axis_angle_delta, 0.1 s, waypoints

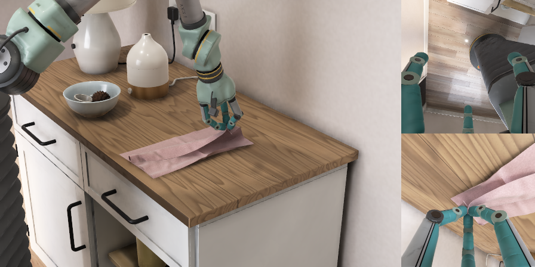R 381 -594 70, 30 -21 -93, 45 89 -5, 3, tips 0 -10 145, 8 5 145, -8 5 145. L 331 147 298, 0 0 -100, 0 -100 0, 142, tips 0 82 147, 71 -41 147, -71 -41 147. Camera -1073 -762 757, 89 14 -44, 15 -99 0

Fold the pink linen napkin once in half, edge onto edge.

right position: 1.2 1.4 -0.1; rotation: -0.20 -0.82 0.54 8.4; gripper: 0.2; thumb: 0.0 0.1 0.0; index: 0.0 0.0 0.0; middle: 0.1 0.0 0.0
left position: 0.0 0.0 0.0; rotation: -0.70 -0.69 -0.20 0.1
